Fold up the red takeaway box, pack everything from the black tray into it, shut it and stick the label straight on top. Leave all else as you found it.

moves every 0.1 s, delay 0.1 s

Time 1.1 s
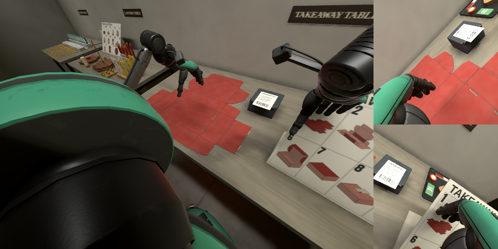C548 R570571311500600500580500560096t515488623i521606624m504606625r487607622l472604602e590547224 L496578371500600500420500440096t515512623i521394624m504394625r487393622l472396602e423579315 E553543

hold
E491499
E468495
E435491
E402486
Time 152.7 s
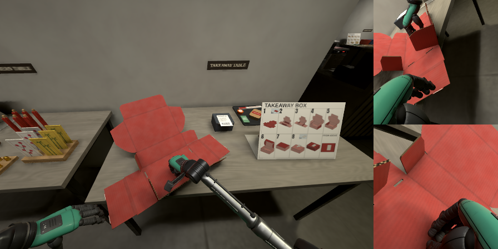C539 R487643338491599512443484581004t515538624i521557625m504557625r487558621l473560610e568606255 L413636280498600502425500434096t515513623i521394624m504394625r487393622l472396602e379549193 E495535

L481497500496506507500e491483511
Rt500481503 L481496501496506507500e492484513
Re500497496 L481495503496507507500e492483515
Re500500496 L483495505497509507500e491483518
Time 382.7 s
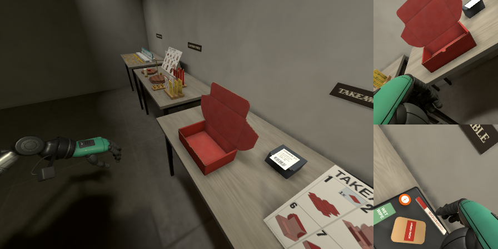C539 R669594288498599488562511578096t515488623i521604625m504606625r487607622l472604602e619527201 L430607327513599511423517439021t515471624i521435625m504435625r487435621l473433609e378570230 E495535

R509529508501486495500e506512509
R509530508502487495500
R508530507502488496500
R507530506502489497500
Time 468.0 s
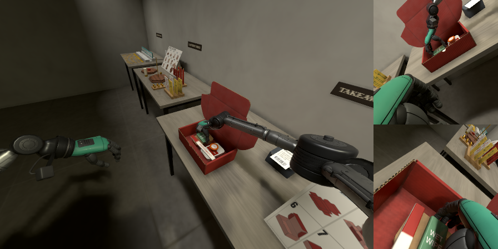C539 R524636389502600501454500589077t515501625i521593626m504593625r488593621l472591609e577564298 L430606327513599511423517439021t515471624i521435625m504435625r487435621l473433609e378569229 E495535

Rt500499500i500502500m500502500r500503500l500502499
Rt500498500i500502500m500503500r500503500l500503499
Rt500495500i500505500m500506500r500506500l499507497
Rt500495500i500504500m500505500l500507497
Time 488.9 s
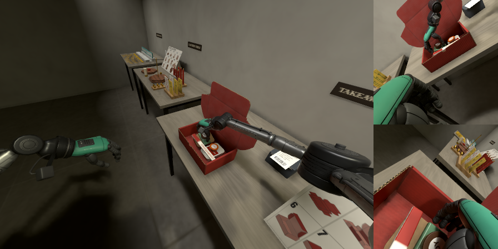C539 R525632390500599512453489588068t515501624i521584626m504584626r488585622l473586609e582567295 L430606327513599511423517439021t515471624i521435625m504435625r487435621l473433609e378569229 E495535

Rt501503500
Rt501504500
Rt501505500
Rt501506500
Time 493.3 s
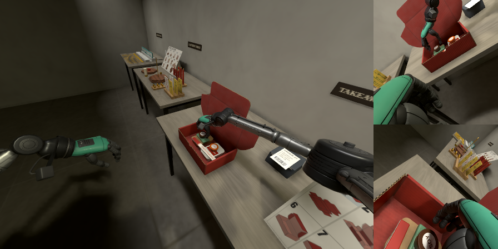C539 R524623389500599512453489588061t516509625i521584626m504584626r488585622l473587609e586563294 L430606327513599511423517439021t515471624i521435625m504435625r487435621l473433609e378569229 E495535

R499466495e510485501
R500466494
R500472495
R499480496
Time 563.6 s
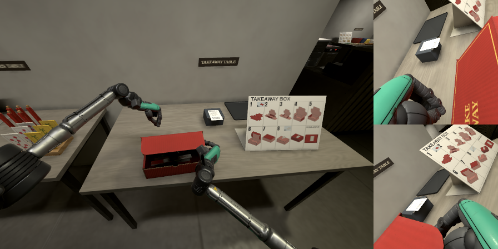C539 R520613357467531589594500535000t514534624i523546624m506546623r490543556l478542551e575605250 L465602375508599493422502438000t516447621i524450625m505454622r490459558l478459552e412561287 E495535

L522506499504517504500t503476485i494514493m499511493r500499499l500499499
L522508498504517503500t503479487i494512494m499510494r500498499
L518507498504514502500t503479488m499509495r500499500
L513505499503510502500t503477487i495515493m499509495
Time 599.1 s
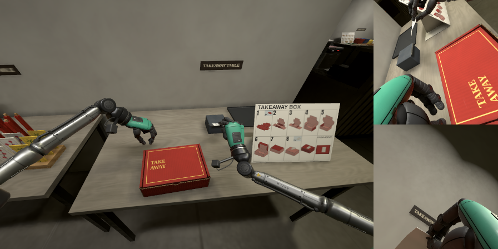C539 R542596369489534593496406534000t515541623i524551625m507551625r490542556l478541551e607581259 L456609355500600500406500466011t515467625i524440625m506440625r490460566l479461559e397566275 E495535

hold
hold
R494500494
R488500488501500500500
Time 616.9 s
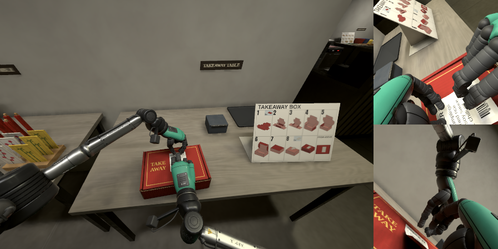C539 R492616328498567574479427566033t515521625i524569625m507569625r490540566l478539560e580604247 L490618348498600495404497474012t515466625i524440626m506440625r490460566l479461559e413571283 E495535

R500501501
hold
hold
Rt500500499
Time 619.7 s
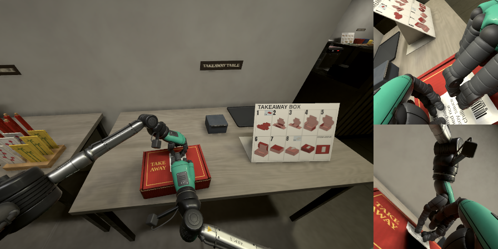C539 R492616328498569573479429567032t515522625i524569625m507569625r490540566l478539560e580604248 L491623348499600495403498474005t516462623i523442624m506443623r490460565l479461558e414574282 E495535

Rt499499499 Lt501491497m500504499r500500497l501499497
Lt499512504i501497502m500494503r500500502l500500502
Li501495503r500500502
R500500499 Li501494503m500493503
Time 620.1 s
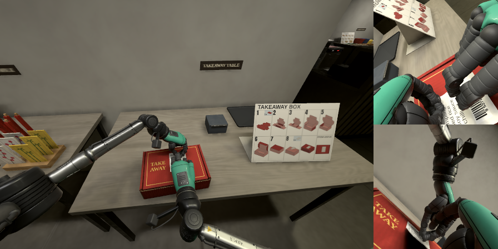C539 R492616328498569573479429567032t515522624i524569625m507569625r490540566l478539560e579604248 L491623347499600494403498474000t516455621i523444624m506446623r490460563l479461556e414574282 E495535

R500500498 Li501494502m501493503r500500502
R501500497t500501500 Ll500500501
R501501497t500503500 Li501494502m501493503
R500501497
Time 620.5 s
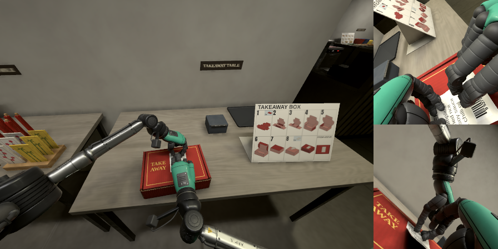C539 R493616328498569573479429567033t515521624i524569625m507569625r490540566l478539560e580604248 L490622348499600495404498474009t515466624i524442625m506442624r490460566l479461559e414574282 E495535

R500500497 Li501494502
R501500497 Lm500493503
R501500498 Li501493501m500492503
R501500499
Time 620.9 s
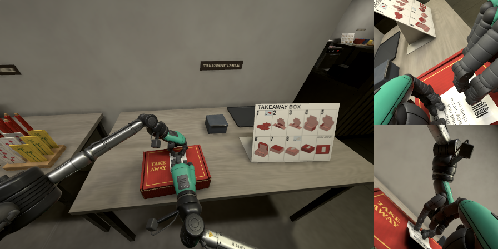C539 R493617326498569573479429567030t515524624i524569625m507569625r490540566l478539560e581604246 L490622348499600495404498474010t515467624i524441625m506441624r490460566l479461560e414574282 E495535

Lm501492504
R500500500t500500501 Li501493502
hold
Lm501491504
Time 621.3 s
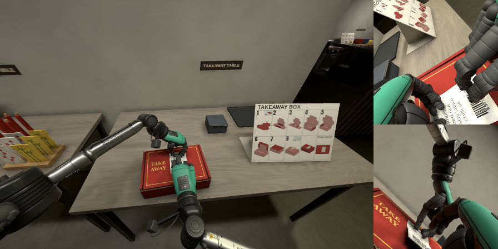C539 R493616325498569573479429567030t515524624i524569625m507569625r490540566l478539560e581604246 L490622348499600495404497474011t515467624i524440625m506441624r490460566l479461560e414574282 E495535

Lm500491505
hold
R501501502
R501501503 Li501494502m501490505
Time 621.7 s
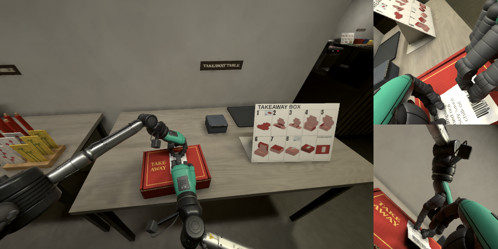C539 R493616325498569573479429567030t515524625i524569625m507569625r490540566l478539560e581604246 L490622348499600495403498474011t515467624i524439625m506441625r490460566l479461560e414574282 E495535

hold
Lm501489505
hold
Li501495501
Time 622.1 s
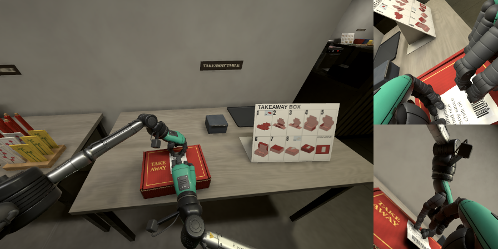C539 R493616325498569573479429567030t515524625i524569625m507569625r490540566l478539560e581604246 L490622348499600495404498474011t515467624i524439626m506441625r490460566l479461560e414574282 E495535

hold
Lm500488505
R501500500
R501500498
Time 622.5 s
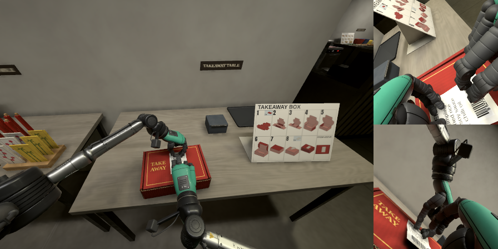C539 R493616325498569573479429567030t515524625i524569625m507569625r490540566l478539560e581604246 L490622348499600495404498474012t515467624i524439626m506441625r490460566l479461560e414574282 E495535

R501500496 Li501496501
R501500496 Lm501487505
R501500497
R501501497 Li501497501
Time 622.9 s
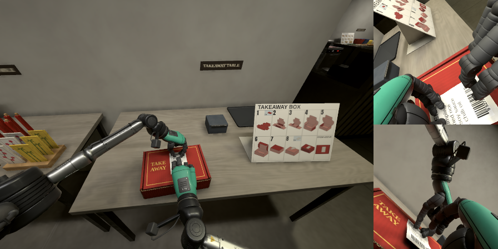C539 R493616323498569573479429567030t515524625i524569625m507569625r490540566l478539560e582604245 L490622348499600495404498474012t515467624i524439626m506441625r490460566l479461560e414574282 E495535

R501501496
R501500497 Lm501486505
R501500498 Li500497500
Li500498500
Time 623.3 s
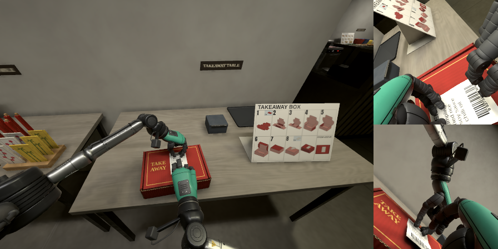C539 R494616321498568573479429567030t515524625i524569625m507569625r490540566l478539560e582604244 L490622348499600495404498474012t515467624i524439626m506441625r490460566l479461560e414574282 E495535

hold
Lm501485505
hold
Li500499500
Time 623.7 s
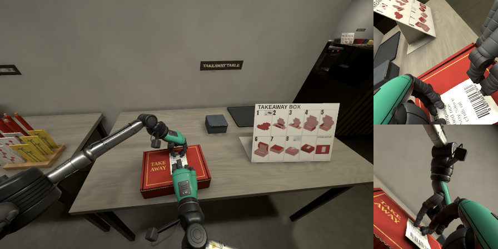C539 R494616321498569573479429567030t515524625i524569625m507569625r490540566l478539560e582604244 L490622348499600495404497474012t515467624i524438625m506441625r490460566l479461560e414574282 E495535

R501499498500500501500 L500507499
R503498495501500502500m499501500 L500504499i500500501m500484505
R506497491503500503500 L501501499m500484506
R508496487504500504500t500498500i500502500m500502500 L501498499i500502500
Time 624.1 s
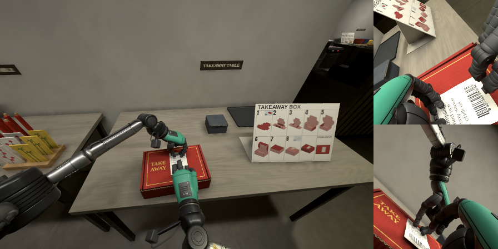C539 R494616319497568573480428566030t515524625i524569625m507569625r490540566l478539560e583604243 L490622347498600495404497474013t515467624i524438626m506439625r490460566l479461560e414573282 E495535

R509496485505500504500m500502500 L501495497m501489504
R509496485505500504500e513493495 L501493494m501493502
R509497485505500505500t500496500i500504500m500504500 L501493490500500500500m501501499
R509497485506500505500t500498500i500501500m500502500 L501494487501500500500m500511496
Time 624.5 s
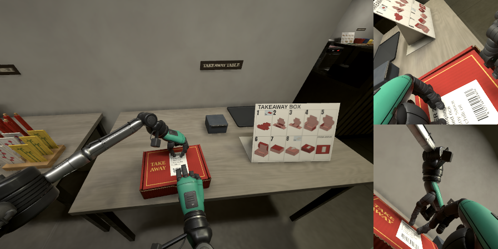C539 R498613312493562578485422560034t515522625i524571625m506572625r490540566l478539560e590601238 L490619345498600494404497474019t515467624i524439626m507426630r490460566l479461560e412573281 E495535

R509497485506499504500t501494500i500506500m500506500 L501497486501500500500m499512496
R510497486506499504500t501499500i500501500m500501500 L501499489501500501500m499510497
R508499488505500504500t500495500i500505500m500505500 L501502491501500501500e493498497
R505500492503500503500 L501503492501500500500
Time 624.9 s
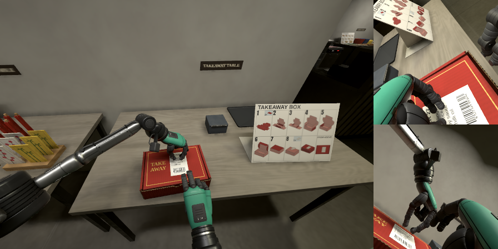C539 R502612306488554583490416553043t515518625i524576625m506576625r490540566l478539560e595598236 L491619340497600496404496474013t515467624i524439626m506439626r490460566l479461560e409573279 E495535

R502500496 L500505494
L501507496
Ri500501500 L501507498
L500506499
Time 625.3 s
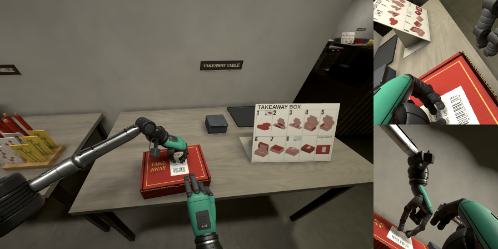C539 R503612305487552584491415551049t515515625i524579625m506579625r490540566l478539560e595597235 L491621338497600497404497474012t515467624i524439626m506440626r490460566l479461560e408574278 E495535

L500505500
L500504500
L500504500
L499505500
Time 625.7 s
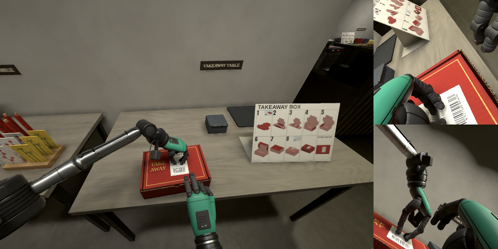C539 R503612305487552584491415551050t515515625i524579625m506579625r490540566l478539560e595598235 L491622338498600497404497474012t515467624i524440626m506441625r490460566l479461560e408574278 E495535

L499507500
L499508500m500498501
L498508500i500499500
R500500501 Lm501496501
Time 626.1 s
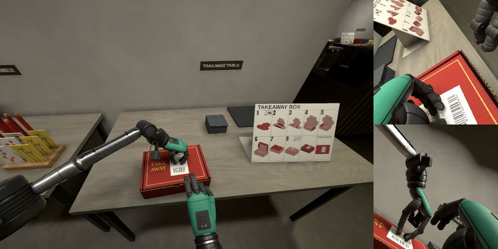C539 R503612305487552584491415551050t515515625i524579625m506579625r490540566l478539560e595598236 L491623338498600498404498474011t515467624i524441625m506441624r490460566l479461560e408575278 E495535

hold
L498508500i500498501m501496502
Lm500496502
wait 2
L498505500m500495502
L498503500i500497501
L499500501m500495503
L499497500
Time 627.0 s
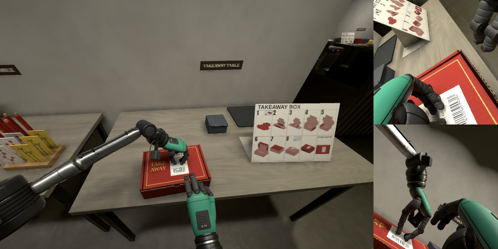C539 R503612305487552584491415551050t515515625i524579625m506579625r490540566l478539560e595598235 L491623338498600497404497474012t515467624i524440625m506440625r490460566l479461560e408574278 E495535

L500494497
L501492494i500501500m500498501
L501493491m500503498
L501496488
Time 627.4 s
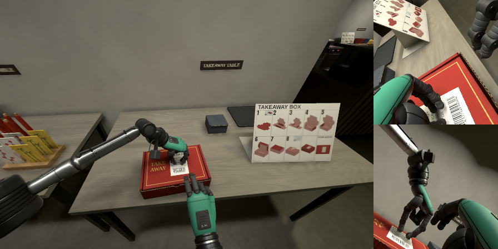C539 R503612305487552584491415551050t515515625i524579625m506579625r490540566l478539560e595597235 L491620335497600497404497474014t515467624i524439626m506436627r490460566l479461560e406574277 E495535

L501499488m500503498
L502500489
L501502491i500501500m500501500
L501503492
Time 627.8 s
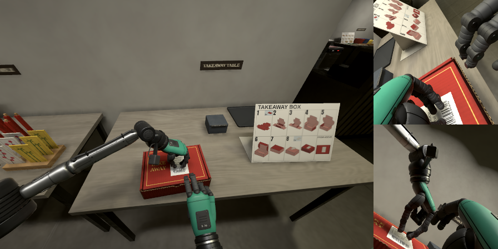C539 R503612305487552584491415551050t515515625i524579625m506579625r490540566l478539560e595597235 L492620331497600497404497474012t515467624i524439626m506439625r490460566l479461560e404574275 E495535

L501504494
L501505496
L500505498
L500504500
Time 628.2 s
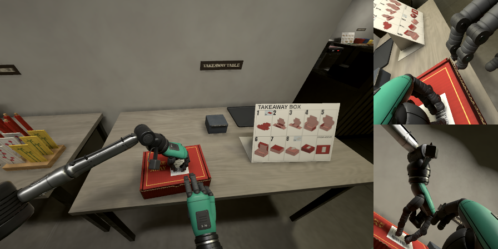C539 R503612305487552584491415551050t515515625i524579625m506579625r490540566l478539560e595597235 L492622329498600497404497474012t515467624i524440626m506440625r490460566l479461560e404575274 E495535

L500504500
L501504500
L500504500
L499505500
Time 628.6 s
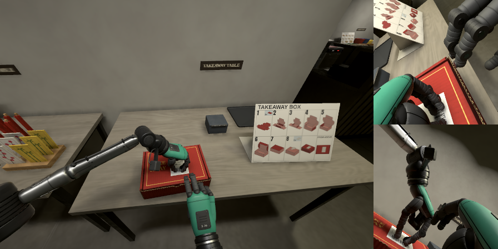C539 R503612305487552584491415551050t515515625i524579625m506579625r490540566l478539560e595598235 L492623329498600497404497474011t515467624i523441626m506441625r490460566l479461560e404576274 E495535

L499507499i500498500
L499508499m500498501
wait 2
Li501497500
Li501497501m501497502
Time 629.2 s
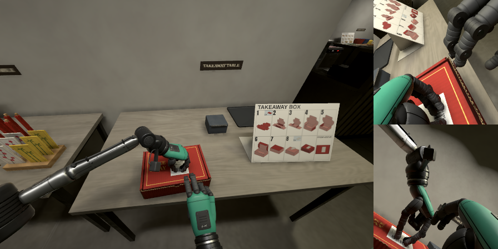C539 R503612305487552584491415551050t515515625i524579625m506579625r490540566l478539560e595598236 L492623329498600498404498474010t515467624i524441625m506441624r490460566l479461560e404576274 E495535

Lm501496502
Li501497501
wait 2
Lm500495503
Li500496502
hold
Lm500494503
Rt500498500i500502500m500502500
R501499501 L498505500
Rt500497500i500502500m500502500 L498502500i501495501
R500499501t500496500i500503500m500503500 L499499500m501494503
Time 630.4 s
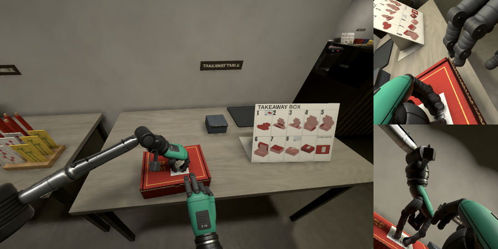C539 R503611305487552584491415551053t515513625i524581625m506581625r490540566l478539560e595597236 L492623329498600497404498474012t515467624i523440626m506440625r490460566l479461560e404576274 E495535

Rt500498500m500502500 L500496500t500502500i501495500m501493502
R500499500t500495500i500505500m500505500 L500492499i500499500
Rt501497500i500503500m500503500 L498489499t500503500i500501499
R501499500t501493500i500506500m500506500 L495484500500499500500t500506500i499497499m499497498
